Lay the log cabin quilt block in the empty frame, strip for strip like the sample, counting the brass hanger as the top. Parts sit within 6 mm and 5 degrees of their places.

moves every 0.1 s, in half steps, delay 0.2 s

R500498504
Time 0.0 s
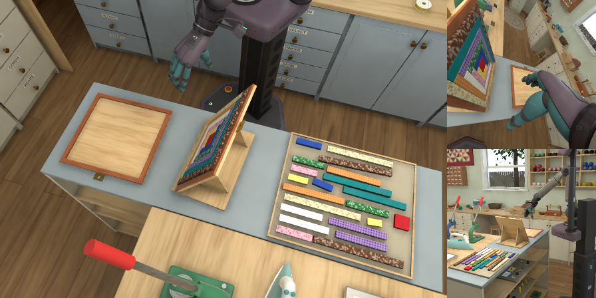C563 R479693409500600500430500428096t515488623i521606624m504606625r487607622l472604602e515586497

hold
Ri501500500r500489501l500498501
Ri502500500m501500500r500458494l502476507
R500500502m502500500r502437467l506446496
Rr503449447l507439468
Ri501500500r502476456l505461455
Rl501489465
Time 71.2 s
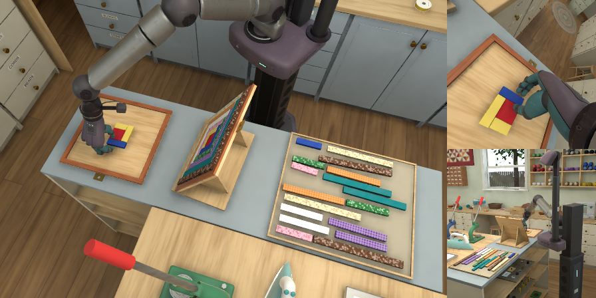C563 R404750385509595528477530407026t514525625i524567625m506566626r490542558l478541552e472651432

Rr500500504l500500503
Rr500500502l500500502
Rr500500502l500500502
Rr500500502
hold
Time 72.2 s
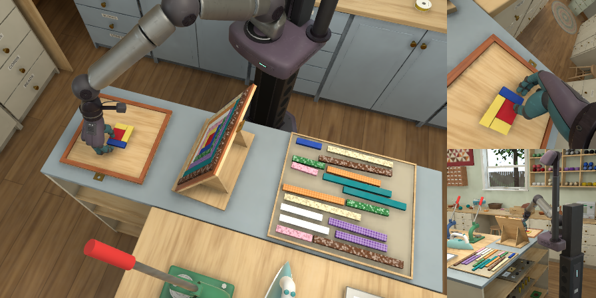C563 R404749385509595528477530407026t515526625i524567625m506567626r490540566l478539559e472651432

R566440499498502502500
R589424497
R611408496496504504500
R625396495495504506500
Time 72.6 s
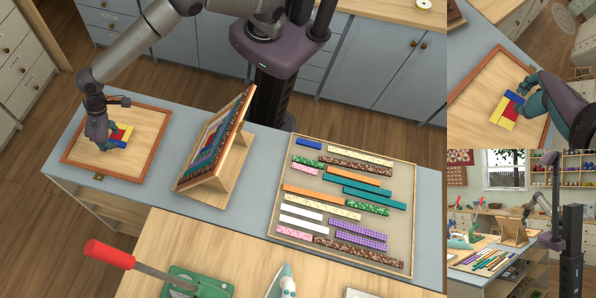C563 R410741384509596528476529407025t515527625i524566625m506567626r490540566l478539559e476643432

R635392496495506506500
R637390496495506506500
R639390497493506507500
R637390496493508507500
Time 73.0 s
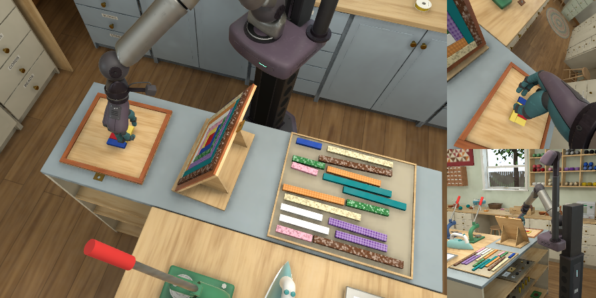C563 R431725383507597525473526407025t515527625i524566625m506567626r490540566l478539559e493624437

R637390498493508507500
R639390497493508507500
R639392497493508507500
R641394495493508507500
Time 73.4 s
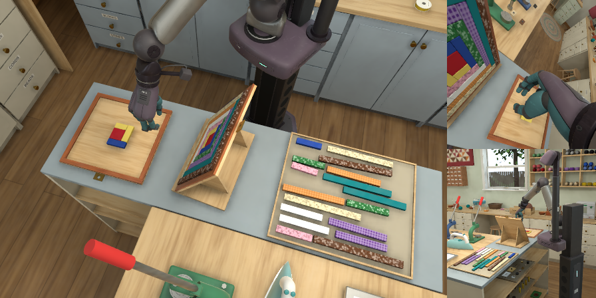C563 R453707382503598520467520408025t515527625i524566625m506567626r490540566l478539559e514609447

R641398495493506507500
R643400495493506507500
R645406495491504505500
R649412496492504503500
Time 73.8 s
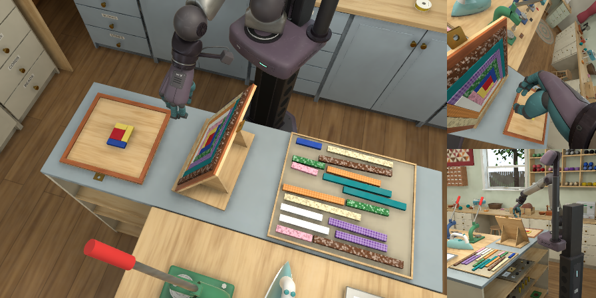C563 R476690380499599516463515408025t515527625i524566625m506567626r490540566l478539559e531601463

R655426494492502503500
R661444495494500501500
R665478497494498501500
R663514501494496499500
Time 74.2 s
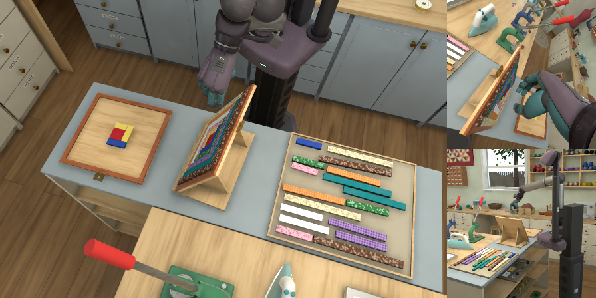C563 R501676379496599512461509408025t515527625i524566625m506567626r490540566l478539559e536600480

R652556504492496497500
R638588507492496497500
R624616509492494495500
R611630512494492495500
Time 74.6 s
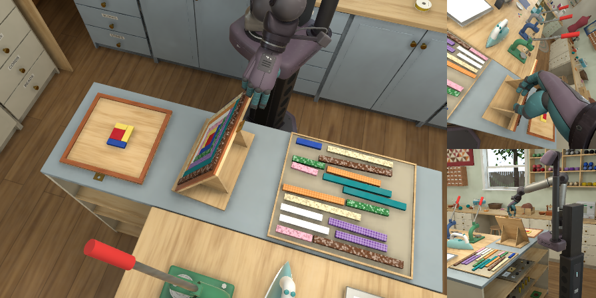C563 R527679378496600508463506407025t515527625i524566625m506567626r490540566l478539559e536600486

R603638515494492495500
R599640517494492495500
R597644518494494495500
R594644520495494493500e550516389
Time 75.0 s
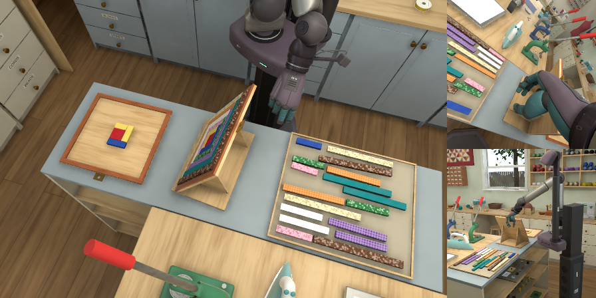C563 R546700380497600504466503406025t515527625i524566625m506567626r490540566l478539559e536600479

R592642520494494495500
R588634519
R578618518496498498500
R567600515
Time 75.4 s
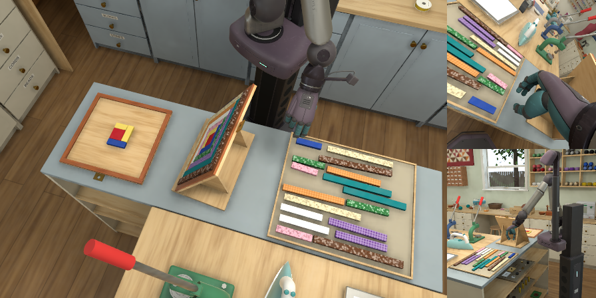C563 R561724382499600502470501405025t515527625i524566625m506567626r490540566l478539559e543602461

R553576512496500498500
R537556508
R521532506
R510516505
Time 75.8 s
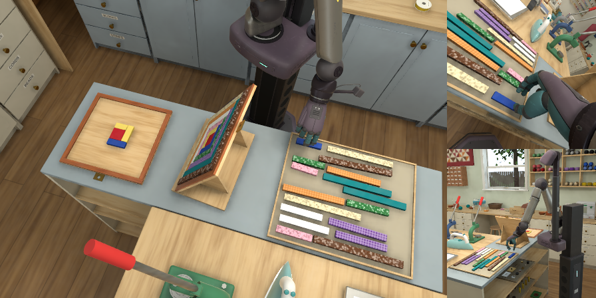C563 R572740384499600501471500404025t515527625i524566625m506567626r490540566l478539559e556609446

hold
hold
hold
hold
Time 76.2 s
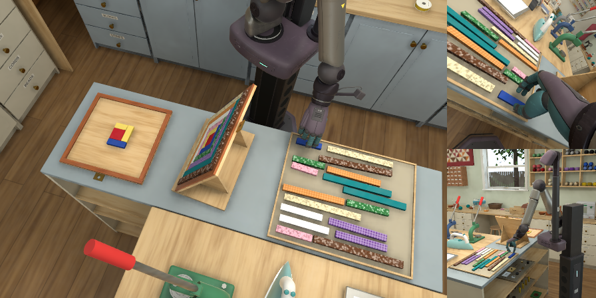C563 R574743385500600500470500404025t515527625i524566625m506567626r490540566l478539559e560611442

hold
hold
R498500502
hold
hold
R498498502
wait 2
R498514502
R498526500
R498534500
R498530500
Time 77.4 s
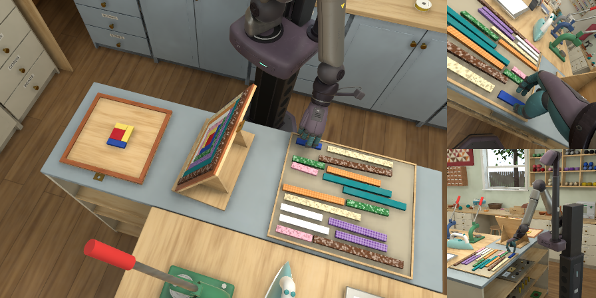C563 R574744385500600500471500404025t515527625i524566625m506567626r490540566l478539559e560612442

R496520498
R497510494
R497502494
hold
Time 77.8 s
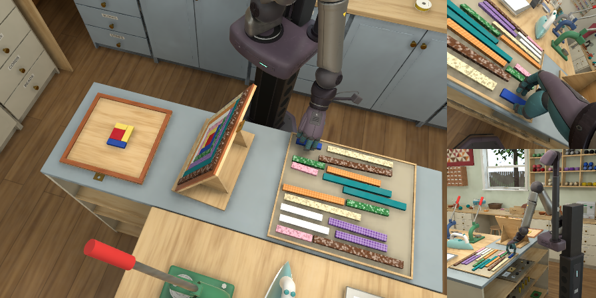C563 R574749384500600500471500404025t515527625i524566625m506567626r490540566l478539559e562615438

R498504502
R499508506
hold
hold
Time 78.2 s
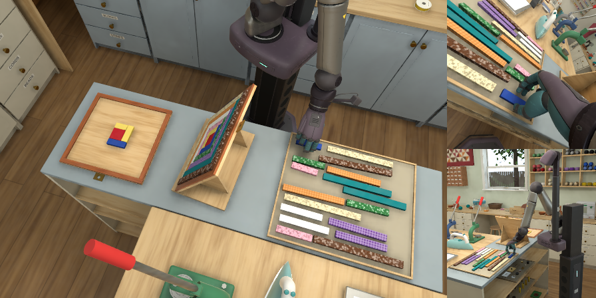C563 R574749383500600500471500404025t515527625i524566625m506567626r490540566l478539559e562615437

Rt501500500
R500500502
Rt500501500i500495500m500494500
hold
Ri500494500m500494500
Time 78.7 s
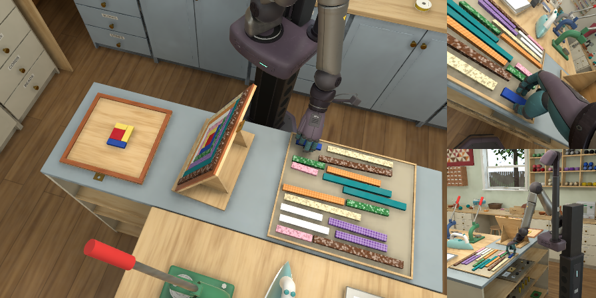C563 R574751384500600500470500404025t515527625i524566625m506567626r490540566l478539559e563616436

Ri500494500m500494500
Ri500496500m500498500
Rt501507498i499498499m500498498
Rt501512497i499498498m500497497r500500497l501500498
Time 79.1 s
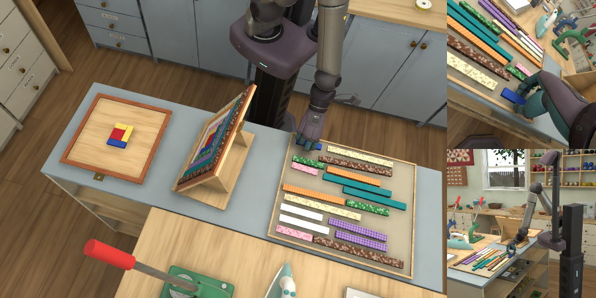C563 R574751384500600500471500404019t515526625i524561626m506561626r490540566l478539559e563616436

Rt501515496i499496498m500495497
Rt501513497r500500497l501500497
Ri499494498r500500497
Rm499494498l501500498
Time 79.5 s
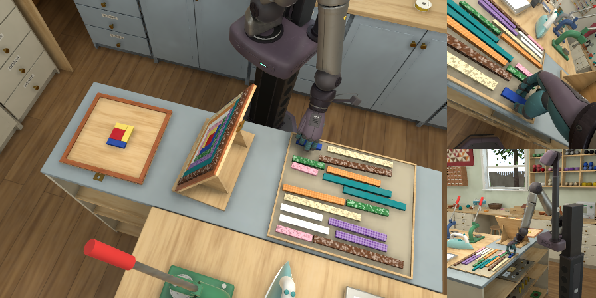C563 R574751384500600500471500404017t515528624i524561625m507561625r490540564l479539558e563616436

R500496502r500500497l500500498
R500488502
R500474502r500501497l500500498
R498456504
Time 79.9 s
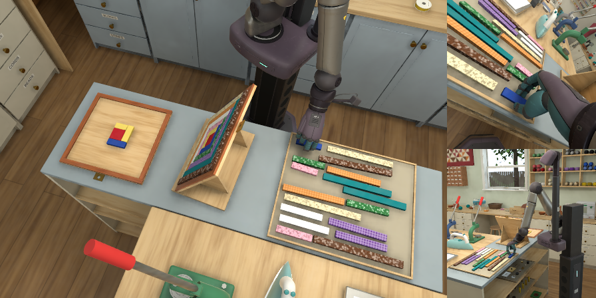C563 R574750384500600500470500404017t515528624i524560625m506560625r490540561l479540555e563616436

R498442504r500501497l500501498
R498438502
R500448502
R500468502r500501499l500501499
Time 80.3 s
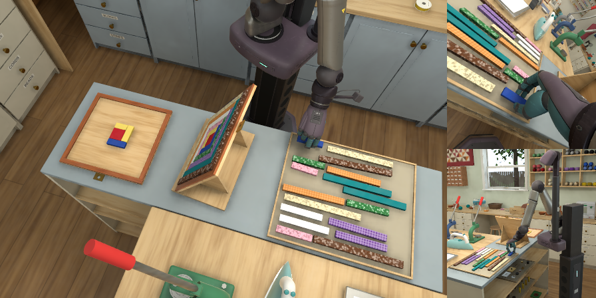C563 R574745384500600500470500404017t515528624i524560625m506560625r490541558l479540553e560612441

hold
hold
Rm500495498r499501499
hold
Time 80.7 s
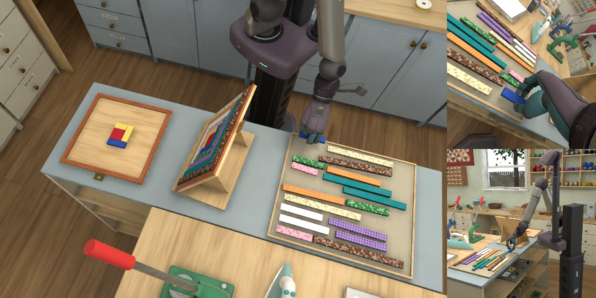C563 R574738384500600500471500404017t515528624i524560625m506560625r490542556l478541551e556609446

R498496502
R490478501500502498500
R478452500502506498500
R462418498502512498500
R448390498502518498500
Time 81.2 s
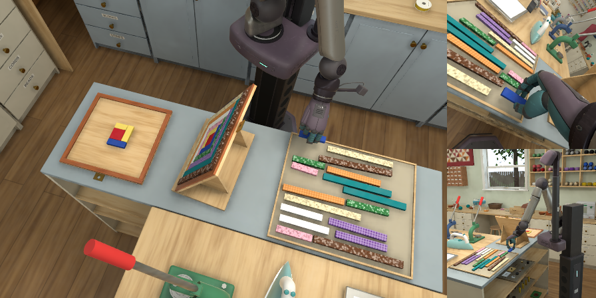C563 R573736384500600500470500405017t515528624i524560625m506560625r489543556l478541551e556608447

R436366497504526498500
R428352498506530499500
R420346499508536497500
R413344501508540497500
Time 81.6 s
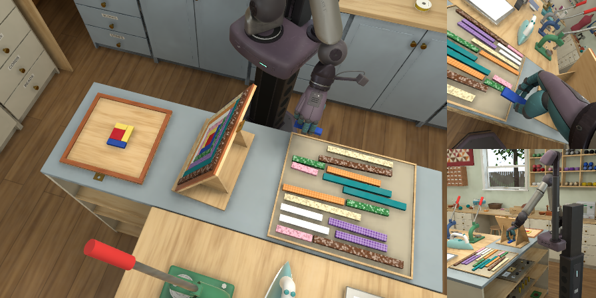C563 R565719383501600501459502409017t515528624i524560625m506560625r489543556l478541551e545602460

R405348502509542495500
R397352503509544495500
R383362504509546493500
R371374504509548493500
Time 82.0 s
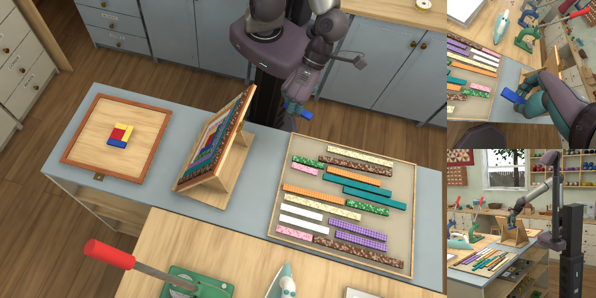C563 R551693383504600505440506420017t515528624i524560625m506560625r489543556l478541551e537600477

R354398507509548493500
R340424511507550495500
R330460514507550495500
R323494517505548492500
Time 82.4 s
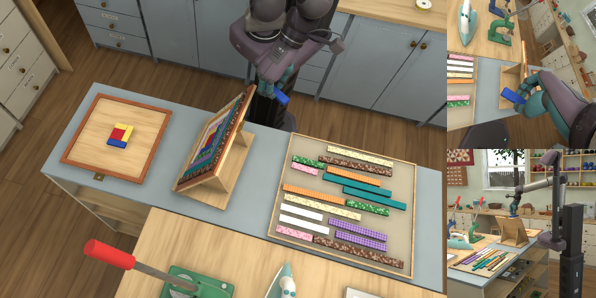C563 R530674383510599507422513439017t515528624i524560625m506560625r489543556l478541551e535600485

R325528520505546492500
R329554520505546492500
R335572521503544494500
R341584521503542494500t500512497
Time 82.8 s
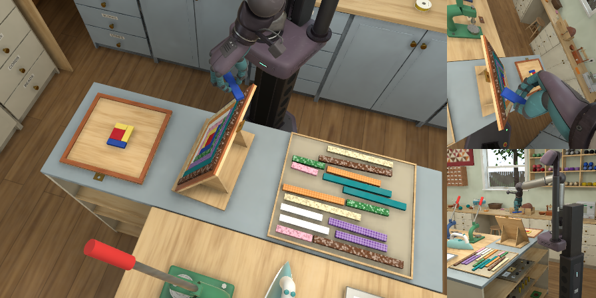C563 R502673386517598507409518463017t515528624i524560625m506560625r489543556l478541551e536600481

R347592522501540494500e481514399
R349598520501538494500
R353602521500536496500
R353604521500534496500
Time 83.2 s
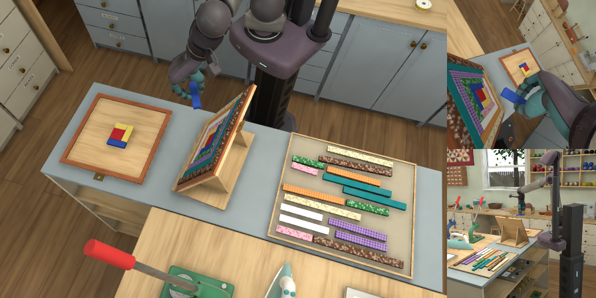C563 R476687388523597504404523486017t515528624i523560625m506560625r489543556l478541551e534601467

R355606521498532496500
R355606521498528496500
R357608519498526498500
R357608519498524498500
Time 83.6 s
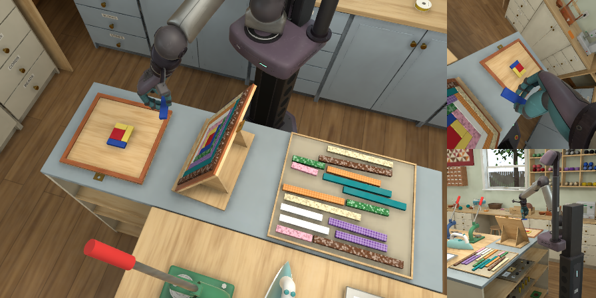C563 R452704391526596500404526505017t514528624i523560625m506560625r489543556l478541551e526606448

R359610517498520498500
R359608517498518498500
R362606515498514498500
R366602516498514498500
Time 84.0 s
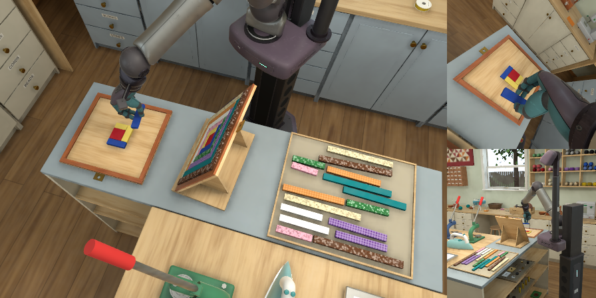C563 R428722393528596496406528517017t514528624i523560625m506560625r489543556l478541551e509618434

R380590513498510500500
R396578511498508500500
R421558508
R443542506
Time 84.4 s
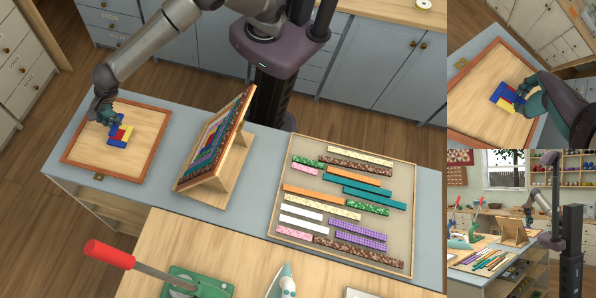C563 R406738396529595494408530524017t514528624i523560625m506560625r489543556l478541551e490634427

R468524503498502502500
hold
hold
hold
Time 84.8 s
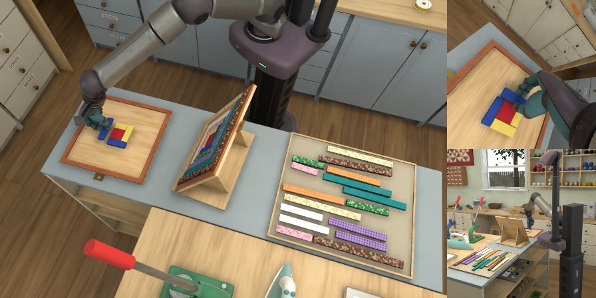C563 R397745396529595493408530525017t514528624i523560625m506560625r489543556l478541551e480645427

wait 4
R504498502
hold
hold
hold
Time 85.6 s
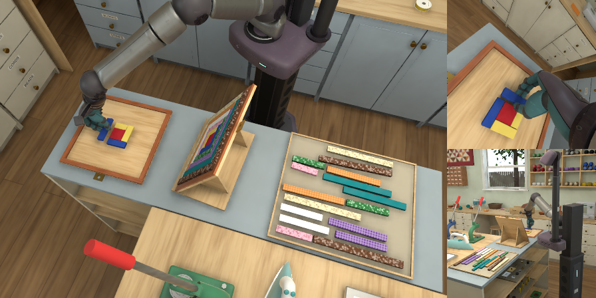C563 R397745396529595493408530526017t514528624i523560625m506560625r489543556l478541551e480645427

R502510502
R502520504502502500500
R502526504
R502522502
R504514500
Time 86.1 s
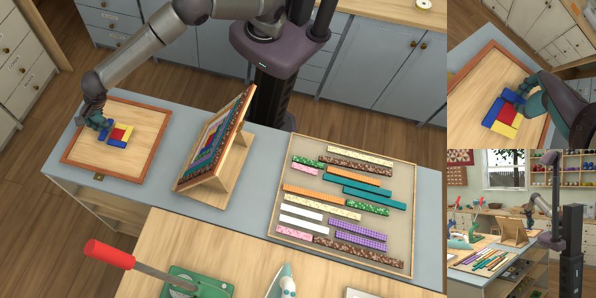C563 R397747396529595493408530526017t514528624i523560625m506560625r489543556l478541551e480646427

R506506501
R508500499
Rt501510498i500497499m500497499
R506498501t500503500i500499500m500499500
